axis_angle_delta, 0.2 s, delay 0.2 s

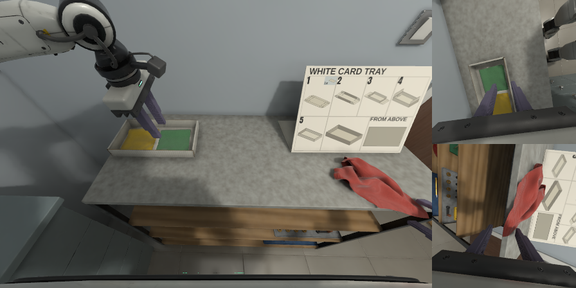R 283 -608 884, 83 -2 -56, 56 -2 83, 65. L 477 171 1054, 18 -7 -98, -98 8 -19, 40. Base. Head 0 49. Camera 148 0 1353, 66 0 -75, 0 -100 0

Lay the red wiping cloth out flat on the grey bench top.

right position: 1.5 0.1 0.6; rotation: -0.03 -0.97 0.26 2.0; gripper: 5.7
left position: 0.0 0.0 0.0
base: 0.0 0.0 0.0
